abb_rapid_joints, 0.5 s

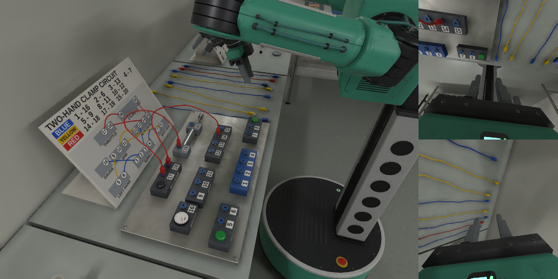R joints 88 37 -95 111 46 -78 -32, 660 -133 205, 65 -4 -76, 71 40 58, 38. L joints 108 23 -113 110 126 -75 72, 419 47 204, -41 1 -91, -4 -100 1, 35. Torso joints 652. Base. Camera 281 953 684, 23 -73 -65, -96 -30 -1
T_ROB_R: MoveAbsJ [88.4,36.7,-95.0,110.8,46.1,-78.4,-32.4], vmax, fine, tool0;
T_ROB_R: g_MoveTo 37.9;
T_ROB_L: MoveAbsJ [108.1,22.7,-113.3,109.7,125.6,-75.3,71.6], vmax, fine, tool0;
T_ROB_L: g_MoveTo 34.9;
Set_torso [651.7];
Set_base [0.0,0.0,0.0];

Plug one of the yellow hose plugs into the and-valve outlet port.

T_ROB_R: MoveAbsJ [91.9,34.0,-101.1,105.9,42.7,-73.1,-49.8], vmax, fine, tool0;
T_ROB_L: MoveAbsJ [100.4,17.9,-113.8,102.5,130.2,-76.4,69.2], vmax, fine, tool0;
Set_torso [654.3];
Set_base [0.0,0.1,0.0];
